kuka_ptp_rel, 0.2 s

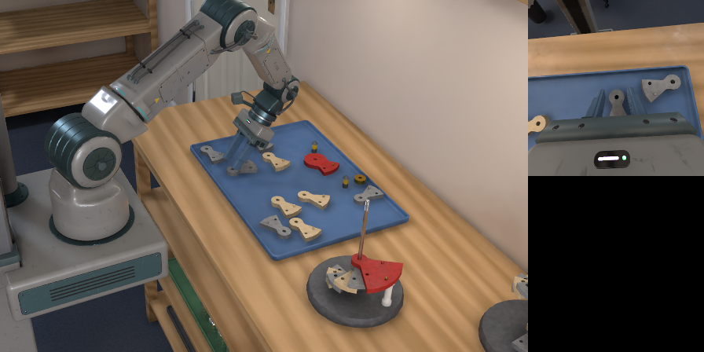R joints -13 58 15 85 1 70 24, 473 224 44, -58 0 -82, 0 100 0, 40. Torso joints 555. Base. Camera -186 -1152 1024, 40 73 -56, 89 -46 3

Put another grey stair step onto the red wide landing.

PTP_REL {A1 -0.15, A2 1.69, A3 -0.26, A4 -0.83, A5 -0.19, A6 -0.83, A7 -0.24}
